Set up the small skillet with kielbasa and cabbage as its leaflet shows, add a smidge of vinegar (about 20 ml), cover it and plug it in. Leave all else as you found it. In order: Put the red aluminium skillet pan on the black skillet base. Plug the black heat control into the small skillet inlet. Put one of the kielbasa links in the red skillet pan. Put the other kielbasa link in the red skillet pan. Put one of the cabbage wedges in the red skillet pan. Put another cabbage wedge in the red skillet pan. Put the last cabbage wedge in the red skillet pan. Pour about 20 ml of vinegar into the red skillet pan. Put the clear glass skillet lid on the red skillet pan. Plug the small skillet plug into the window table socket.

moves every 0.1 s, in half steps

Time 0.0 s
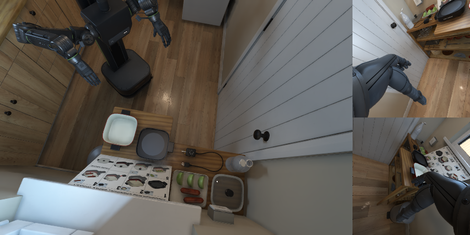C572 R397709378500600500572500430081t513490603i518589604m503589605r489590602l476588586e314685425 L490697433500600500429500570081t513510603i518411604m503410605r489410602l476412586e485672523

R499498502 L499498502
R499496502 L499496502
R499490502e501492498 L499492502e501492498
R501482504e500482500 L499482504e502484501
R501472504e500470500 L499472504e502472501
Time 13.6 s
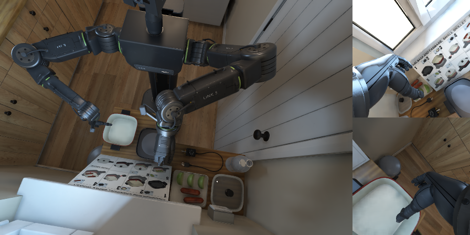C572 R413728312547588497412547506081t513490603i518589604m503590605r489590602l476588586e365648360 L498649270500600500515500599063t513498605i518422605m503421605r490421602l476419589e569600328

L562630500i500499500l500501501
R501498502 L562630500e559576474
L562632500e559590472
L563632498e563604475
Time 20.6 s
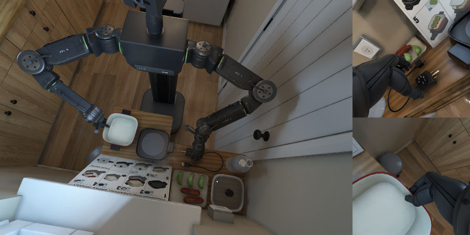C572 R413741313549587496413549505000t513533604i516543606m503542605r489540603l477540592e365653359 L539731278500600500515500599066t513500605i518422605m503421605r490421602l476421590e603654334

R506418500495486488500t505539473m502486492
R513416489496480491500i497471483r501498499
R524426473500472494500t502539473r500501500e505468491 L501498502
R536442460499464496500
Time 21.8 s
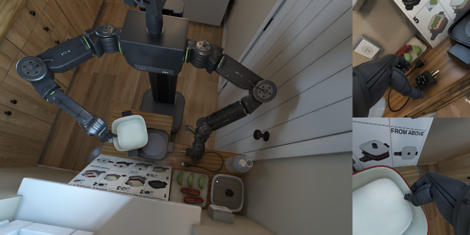C572 R433721294546584528430554453000t516533604i518544606m503540605r491536600l477540592e377644342 L539730278500600500514500599066t513500605i518422605m503421605r490421602l476421590e603654334

R569496444499450498500t500538474
R570496448499452498500
R573498451501452498500
R577498452501452498500
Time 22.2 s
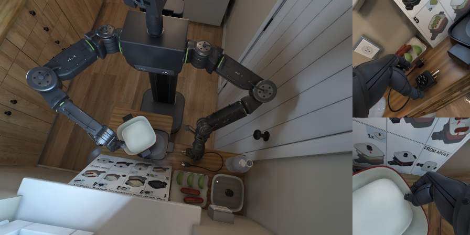C572 R445721285537584540446554435000t516533604i518544606m503540605r491536600l477540592e388645331 L539730278500600500514500599066t513500605i518422605m503421605r490421602l476421590e603654334

R579500453501450498500
R581498453499450498500t499538474r500498499
R580500455499450496500
R582500456501452496500e586522459
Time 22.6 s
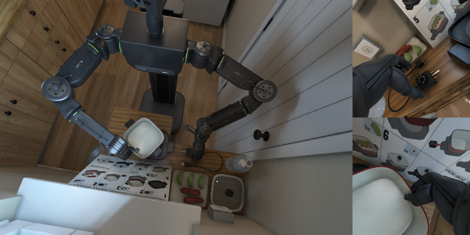C572 R458721277524584549467554423000t516533604i518544606m503540605r490535600l477540592e401648323 L539730278500600500514500599066t513500605i518422605m503421605r490421602l476421590e603654334

R581504460501452498500e591522462
R581506462501452498500e594524467
R580512465501454498500t498538474r501498499e597530472
R570510471501460498500
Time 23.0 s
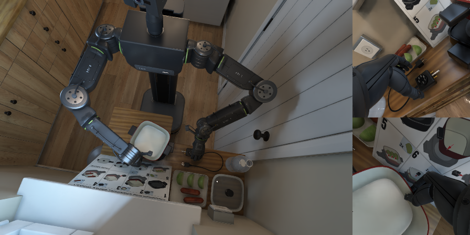C572 R471723270510584554489555417000t515533604i518544606m503540605r490535600l477540592e416651317 L539731278500600500515500599066t513500605i518422605m503421605r490421602l476421590e603654334

R555510482501470498500
R534506490501480498500
hold
R504500501
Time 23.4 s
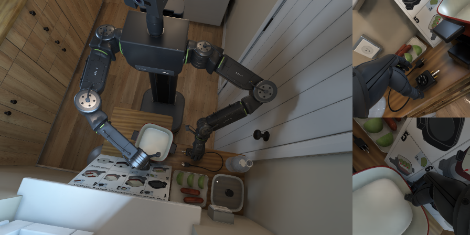C572 R478724267502584555501555416000t515533604i517544606m503540605r491535600l477540592e424654316 L540730278500600500514500599066t513500605i518422605m503421605r490421602l476421590e603654334

R499498502t497538474i497470482
hold
hold
R497496503502500499500
R497496503
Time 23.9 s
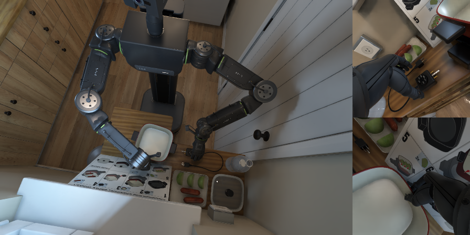C572 R478725267502584555502555416000t515533604i517544606m503540605r491535600l477540592e425655316 L539730278500600500515500599066t513500605i518422605m503421605r490421602l476421590e603654334

R497496503502498499500
R498496501501496496500
R500498500497490495500
R502500501494484492500
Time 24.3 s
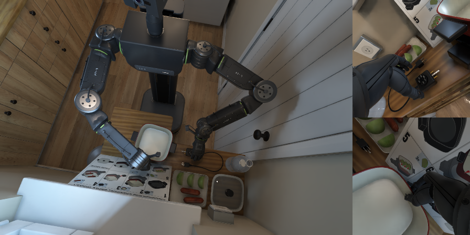C572 R478725267502584555503555416000t515533604i517544606m503540605r491535600l477540592e424655316 L539730278500600500515500599066t513500605i518422605m503421605r490421602l476421590e603654334

R502506499492482490500
R502512501492482490500
R500520500494488492500
R499528502
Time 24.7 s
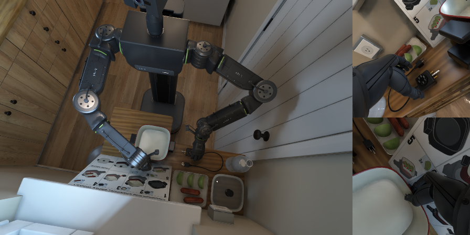C572 R479727266501587550515549414000t514533604i517544606m503541605r491535600l477540592e422657316 L539730278500600500515500599066t513500605i518422605m503421605r490421602l476421590e603654334

R498530501
R497526503501504498500
R497518503501506498500
R497508503502508499500
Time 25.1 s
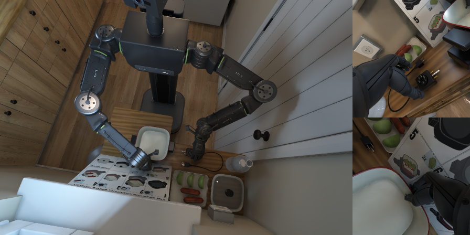C572 R479732266502587549515548414000t514533604i518544606m503541605r491536600l477540592e422660316 L539730278500600500515500599066t513500605i518422605m503421605r490421602l476421590e603654334

R497502503502506501500
R499498504502504501500
hold
hold
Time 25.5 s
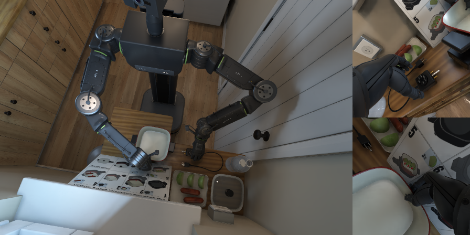C572 R479733266503587549513548413000t514533604i518544606m503541605r491536600l477540592e423660316 L539730278500600500515500599066t513500605i518422605m503421605r490421602l476421590e603654334

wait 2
R497496503
R497496505
Rt497538474m502489494r501497498
hold
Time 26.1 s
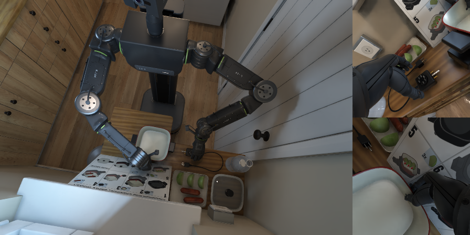C572 R479733267503587549512548413000t514533604i517544606m503540605r491536600l477540592e422660316 L539730278500600500515500599066t513500605i518422605m503421605r490421602l476421590e603654334

R497496503
Ri496470482m502489493r500498498
hold
hold
R499498504500500500500t497522490i498484493m501494497r500499500 L496508501
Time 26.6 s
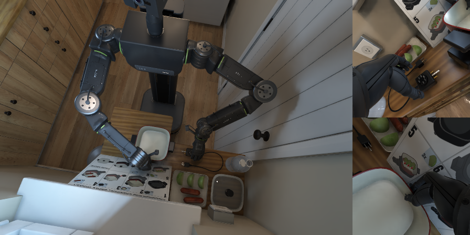C572 R479733267503587549512548413000t514533604i518544606m503541605r491536599l477540592e422660316 L539730278500600500515500599066t513500605i518422605m503421605r490421602l476421590e603654334

Rt500501500i499500500m500499500r500499500 L494520500500502500500
Rt500499500i499501500m500501500r500501500l500501500 L494540498500504500500
Rt499499499i500502500m499502500r500502500l500502500 L495556497
R497492503t499499499i500503500m499502499r500503500l500503500 L496564499e481522476
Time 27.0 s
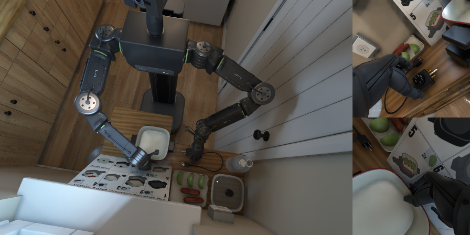C572 R479733267503587549512548413000t515530605i517545606m503542605r491537600l477540592e422660316 L539735277500600500516500599066t513500605i518422605m503421605r490421602l476421590e602656332

R498482501t499499499i500504500m499503499r501503500l500504500 L498562501e480522476
R496466501t499493500i500511499m500511500r500508501l499512500 L497548503
R496452501t499488500i500517497m500512500r499518503l499515500 L497532503
R491438502t499491501i500516498m500510501r499515502l500511500e487466501 L498514501
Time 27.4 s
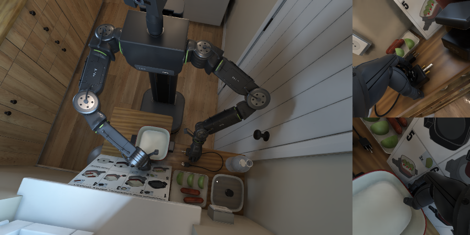C572 R478730266503587549512548413011t514526604i517550607m502549605r492543600l476549592e421657316 L539744277500600500516500599066t513500605i518422605m503421605r490421602l476421590e599659329

R489432503t499497500i500506499m500507500l500508500e485458502
R486440507i500499501m501503500r499505500l501504500 L499500502
R488452507i500496500m501502500
R492472506
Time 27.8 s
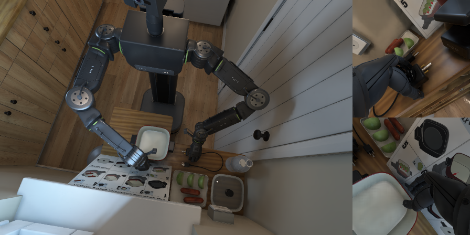C572 R477720267503587549512548413025t513521604i517560605m503557605r490557602l477559592e418651317 L539746277500600500516500599066t513500605i518422605m503421605r490421602l476421590e599660329

R495486505i500499500
hold
hold
hold
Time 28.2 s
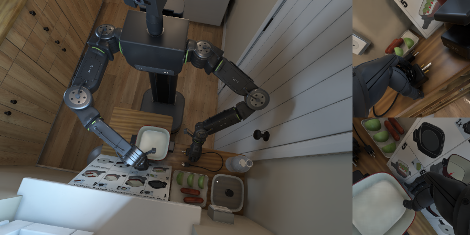C572 R476717267503587549512548413025t513521604i517558605m503558605r490558602l477560592e418650317 L539746277500600500516500599066t513500605i518422605m503421605r490421602l476421590e599660329

R489496511497504495500t500493500i500506500m500507500r500507500l500507500 Lt500496500i500505500m500505500r500505500l500503501
R474492520494508492500t500488500i500512500m500512500r500512500l500510500
R451486535488514484500t500483500i500516500m500516500r500516500l500514500 Li500505500m500505500r500505500l500503501
R431484548483520477500t500482500i500518500m500517500r500517500l500514498 Lt500496500i500505500m500505500r500505500l500507501
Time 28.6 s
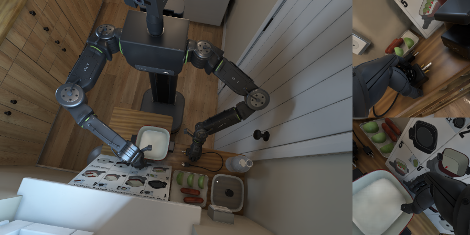C572 R472716270510589545510544411052t513507604i517572605m503572605r490572602l477573592e411649319 L539746277500600500516500599057t513497605i518427605m503426605r490426602l476424591e599660329

R419486561481524472500t500482500i500516500m500518500r500518500l500514496 Lt500496500i500505500m500505500r500505500
R415494568477526469500t500485499i500514499m500515500r500516500l500512494e360498581 Li500505500m500505500r500505500l500506500
R418506573476526467500l499509495e367508593 Lt500496500i500505500m500505500r500505500l500504500
R422518574476526467500i500504499l499506497 Lt500496500i500505500m500505500r500505500l500505500
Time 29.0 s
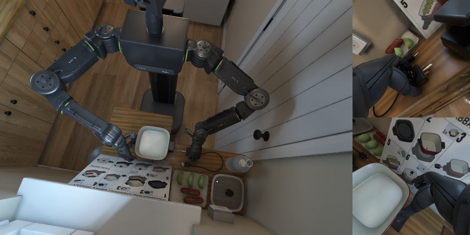C572 R459716280531591529503530405081t513490603i518589604m503589605r490590602l477585588e388648331 L538746277500600500516500599047t513492605i518433605m503433605r490432602l477432592e599659329

R430528576476524465500 Lt500496500i500505500m500505500r500505500l500505500
R437534572474524464500 Lt500496500i500505500m500505500r500505500l500505500
R451548566472522466500 L498494501t500499500i500501500m500501500r500506500
R465562553472522466500 L495490503t501481498i500508499m500504499r500502500
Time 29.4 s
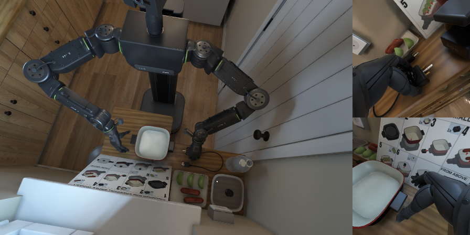C572 R450722290551586510494515401081t513490603i518589604m503589605r490590602l476588586e371656349 L538745277500600500516500599044t513492605i518436605m503436606r490437602l476438592e599660329

R486576538471520467500 L488484505t502463490i499517496m500508497r500504499
R504584522473518470500 L480482511t504453481i499524493m500512496r500506499
R522582512477514477500 L467486516t504455482m500513496
R532574504484510483500 L459490520500498500500t503454480i500528491m501516495r501507498l500504500
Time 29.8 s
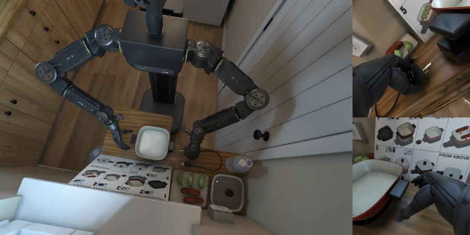C572 R451735293564577493487503401081t513490603i518589604m503589605r490590602l476588586e368673360 L535743278500600500516500599039t515488605i516435605m503436605r489437602l476438592e598660328

R537556500 L459494520
R538540496495504495500 L467496516t502455480
R532524496 L480498511
R523512498e516516486
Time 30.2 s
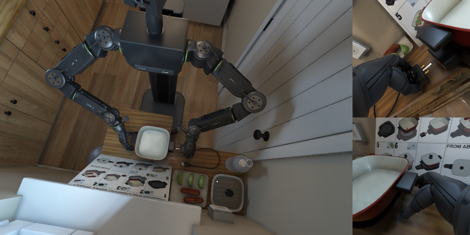C572 R456741292566574490485501401081t513490603i518589604m503589605r490590602l476588586e372683360 L530743281500600500515500599039t515488605i517436605m504436605r490437602l476442592e596661325

hold
L499498504
hold
hold
Lt501455480
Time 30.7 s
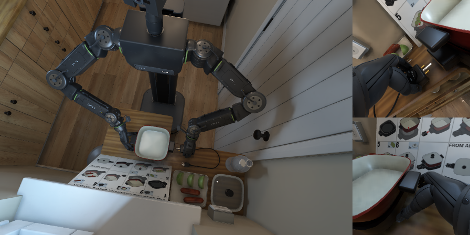C572 R457742292566574490484500401081t513490603i518589604m503589605r490590602l476588586e373683358 L529743281500600500515500599039t515488605i517436605m504436605r490437602l476442592e596661325

hold
R502498499
hold
hold
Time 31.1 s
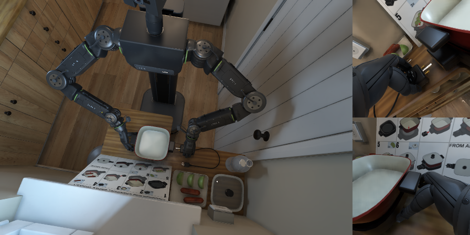C572 R458741292566574490484500401081t513490603i517589604m503589605r490590602l476588586e373683358 L529743281500600500515500599039t514488605i517436605m504436605r490436602l476442592e596661325

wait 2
Ri501500500 L498498499500502500500
L494500498500506500500
L490500497500508500500
L488500497500510500500
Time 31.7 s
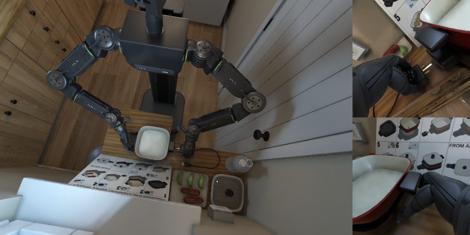C572 R458741292566574490484500401081t513489603i517589604m503589605r490590602l476588586e374683358 L529743281500600500517500599039t514488605i517436605m504436605r490436602l476442592e595661325

L488498499t501455480r501506499
L485498500
L485498502
L484498504
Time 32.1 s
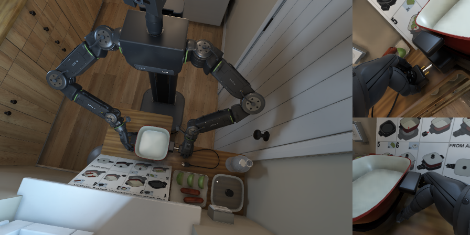C572 R458741292566574490484500401081t513489603i517589604m503589605r490590602l476588586e374683358 L526743280500600500521500598040t511488604i517436605m504436605r490436602l476442592e594661324

Ri501500500 L486498505
L486498505
L501498502
hold
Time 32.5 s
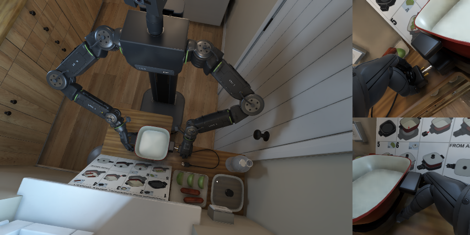C572 R458741291566575490484500401081t513489603i517589604m503589605r490590602l476588586e373683358 L526743280500600500520500598040t509488604i517436605m503436605r490435602l476442592e593661323

Lt507455481i500527491r500508499
hold
Lt508454481
hold
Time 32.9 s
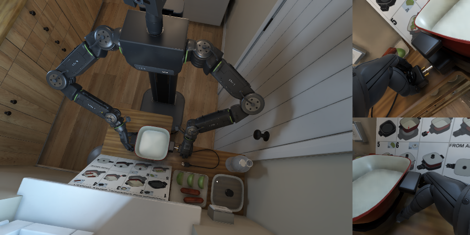C572 R458741292566574490484500401081t513489603i518589604m503589605r490590602l476588586e374683358 L526743280500600500521500598040t509488604i518437605m504436605r490435602l476442592e594661323

hold
L497498503
Ri501499500
L495498503t508454480
hold
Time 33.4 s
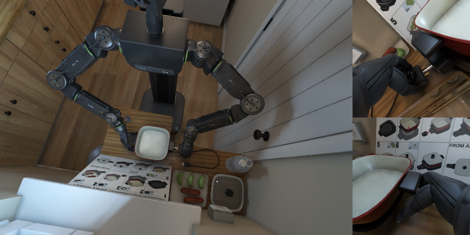C572 R458741291566574490484500401081t513489603i518589604m503589605r490590602l476588586e374683358 L526743280500600500521500598040t510488604i518437605m504436605r490435602l476442592e594661323

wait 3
Ri501497501 L497498503
Ri501496501 L498498501
Ri501495502 Lt509454480
Ri501494502 L500496500
Ri501493502
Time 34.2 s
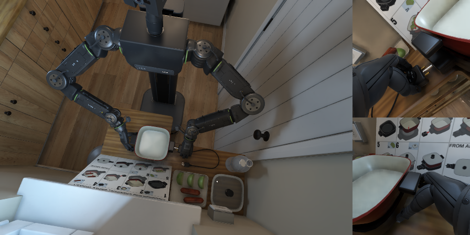C572 R458741291566574489484500401081t513489603i518588605m503589605r490590602l476588586e374683358 L526743280500600500521500598040t512489604i518437605m504436605r490436602l476442592e594661323

L499496502
Ri501494502 L501496504
Ri501494501 L502498507m499514496r500507498
Ri501494501 L499500504
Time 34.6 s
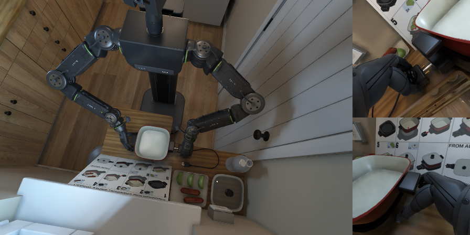C572 R457741291566574489484500401081t513489603i517584605m503589605r490590602l476588586e373683358 L526743280500600500521500598039t515489605i518437605m503437605r490438602l476442592e594661324

hold
L496500501
Ri501494502
Ri501493502
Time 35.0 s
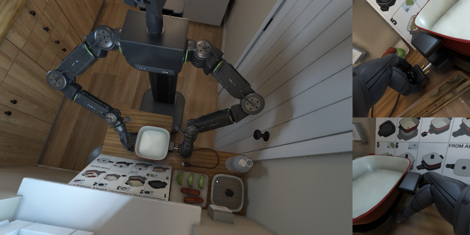C572 R457741291566574489484500401081t513489603i517584606m503589605r490590602l476588586e373683358 L526743280500600500521500598039t515489605i518437605m502437605r489438602l476442592e594661324

L496496501
L495498503
Lt504453480m501514496
L495500503
L493500502
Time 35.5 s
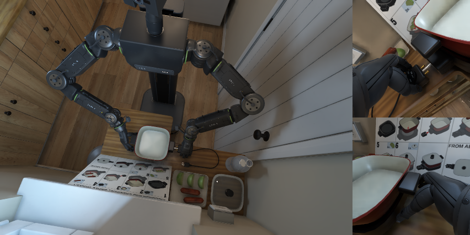C572 R457741291566574489484500401081t513489603i517584606m503589605r490590602l476588586e373683358 L526743280500600500521500598039t514489605i518437605m503437605r489437602l476442592e594661323

Ri501494501 L493498504
Ri502495501
L493498504499502502500
L495498503t503453480
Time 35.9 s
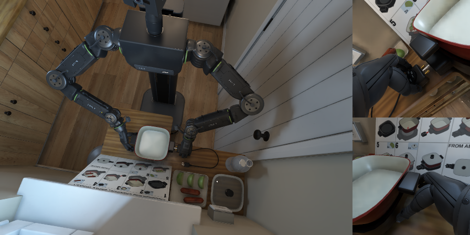C572 R457741291566574489484500401081t513489603i518584606m503589605r490590602l476588586e373683358 L525743281499600500521500598039t515489605i518437605m503437605r489437602l476442592e594662323

hold
L497498503501500502500
hold
L497498503
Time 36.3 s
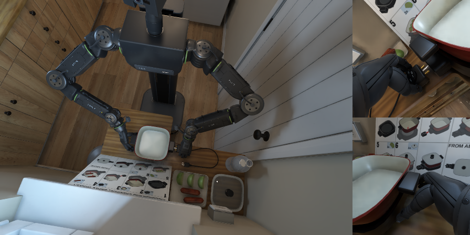C572 R457741291566574489484500401081t513489603i518584606m503589605r490590602l476588586e373683358 L524743281498600501521499598039t515489605i518437605m503437605r489437602l476442592e594662323

L497498503
L495498503
hold
L495498503499500502500t502454480r501506499
hold
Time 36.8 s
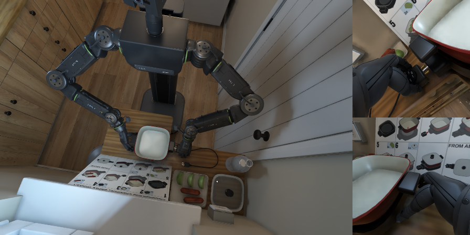C572 R457741291566574489484500401081t513489603i518584606m503589605r490590602l476588586e373683358 L524743281498600501521499598039t514489605i518437605m503437605r489437602l476442592e593662323

Ri501494501 L495498505
hold
L495498505500500500500
L495498503500498500500
